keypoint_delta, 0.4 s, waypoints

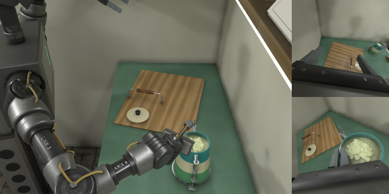R 133 778 720, 34 56 76, 87 13 -48, 6. L -117 511 1342, 84 51 -19, -22 -1 -98, 110. Base. Camera 947, 0 63 78, 100 1 0

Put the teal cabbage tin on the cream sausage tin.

R499499501489499506512502493 L500500500 B500500500
